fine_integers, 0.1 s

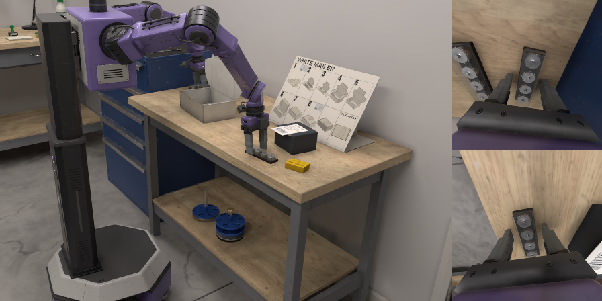R 475 -424 26, 3 -14 -99, 97 25 -1, 58. L 642 436 25, 14 2 -99, -13 99 0, 58. Base. Camera -316 -1701 670, 42 81 -40, 89 -45 2
47541,-42408,2593,18528,23972,-1380,5835,64152,43609,2496,-1985,29978,135,5835,0,0,0

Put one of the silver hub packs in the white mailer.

47554,-42483,1809,18503,23962,-1337,5835,64301,43638,1778,-1978,29944,140,5835,-3,0,4
